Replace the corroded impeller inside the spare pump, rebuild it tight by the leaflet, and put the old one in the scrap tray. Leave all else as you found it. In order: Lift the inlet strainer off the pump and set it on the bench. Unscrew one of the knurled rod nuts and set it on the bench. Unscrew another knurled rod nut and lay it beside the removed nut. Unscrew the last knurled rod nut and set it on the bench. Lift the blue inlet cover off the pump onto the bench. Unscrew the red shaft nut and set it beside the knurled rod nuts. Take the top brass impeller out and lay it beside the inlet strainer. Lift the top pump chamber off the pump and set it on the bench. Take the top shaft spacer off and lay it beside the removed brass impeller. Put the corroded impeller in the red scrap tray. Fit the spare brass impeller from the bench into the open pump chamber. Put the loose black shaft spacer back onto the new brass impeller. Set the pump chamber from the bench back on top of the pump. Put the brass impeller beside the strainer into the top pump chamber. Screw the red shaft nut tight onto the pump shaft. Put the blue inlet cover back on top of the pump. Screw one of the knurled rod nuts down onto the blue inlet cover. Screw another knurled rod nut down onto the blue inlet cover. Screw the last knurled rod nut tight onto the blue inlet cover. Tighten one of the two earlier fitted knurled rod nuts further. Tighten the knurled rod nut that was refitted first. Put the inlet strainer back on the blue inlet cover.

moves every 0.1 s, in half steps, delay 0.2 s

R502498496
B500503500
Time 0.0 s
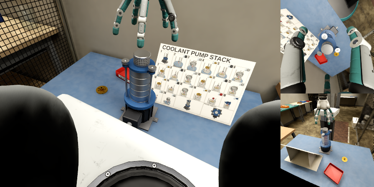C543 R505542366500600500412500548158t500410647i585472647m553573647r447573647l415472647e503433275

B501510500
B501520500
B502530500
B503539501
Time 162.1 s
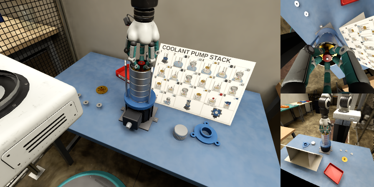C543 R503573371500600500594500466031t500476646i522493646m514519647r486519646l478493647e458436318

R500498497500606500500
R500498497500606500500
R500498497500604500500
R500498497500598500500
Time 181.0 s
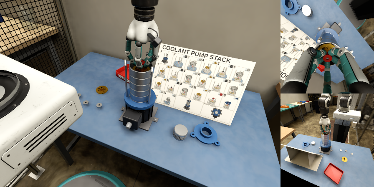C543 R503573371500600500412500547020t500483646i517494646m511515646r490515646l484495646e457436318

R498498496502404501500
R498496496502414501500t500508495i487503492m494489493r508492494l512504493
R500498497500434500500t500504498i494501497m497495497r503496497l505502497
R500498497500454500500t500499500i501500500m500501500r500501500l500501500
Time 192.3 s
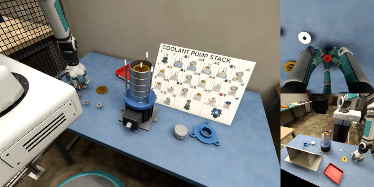C543 R418643418500600500494500600025t500480646i519494646m512517646r487517646l481494646e424488376

R500484497t500493500
R501468498t500502500i498501500m499498500r501499500l502501500
R501442498i496501500m497495500r503496500l504501500
R503420497m495493500r505493500
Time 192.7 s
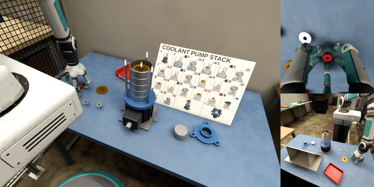C543 R418643418500600499494500600045t500470646i529490646m518525646r482525646l471491646e424487376

R501402498t500504500i496501500m498497500r502497500l504501500
R500392497t500504500i496502500m497497500r502497500l504501500
R500388497t500504500i496502500m498498500r502498500l504501500
R501390498t500501500i499500500m499499500r501500500l501500500
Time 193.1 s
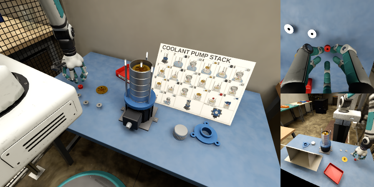C543 R418626418500600500494500600035t500473646i525491646m515520646r485520646l474491646e425474370

R501390498500502500500t500503499i495502498m497495498r504495498l505502498
R503390497t500501500i499500500m500499500r500499500l500501500
R507390492t500501500i498501500m499499500r500499500l501501500
R513392491t500504498i494502497m496495497r503495497l506502497
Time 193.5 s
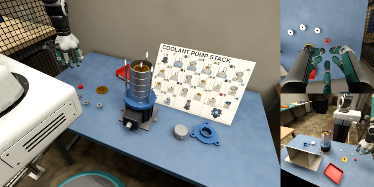C543 R418605418500600500494500600030t500476646i522493646m513519646r487519646l477492646e427458357

R526396485t500500501i500500501m501501501r500501501l500500501
R540402479t500501500i499500500m499499500r501499500l501500500
R556416466t500503499i495501498m497496498r503496498l505501498
R571430458t500499500i502499501m501502501r499502501l499499501
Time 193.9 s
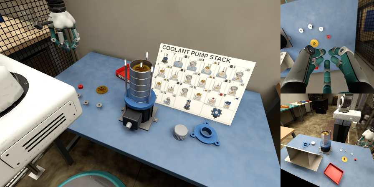C543 R421579417500600501495499600022t500480645i518494645m511515645r489515644l482494644e430445343

R583448453498502499500t500498501
R588464450
R593478448
R595486445
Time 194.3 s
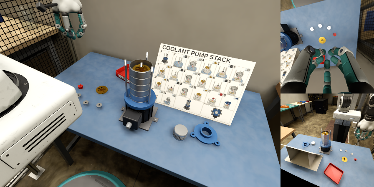C543 R433565410499600501495499600022t500480645i518494645m510515645r489515645l482494645e436437328

R597492443
R597492446
R597492446
R595494445498502499500
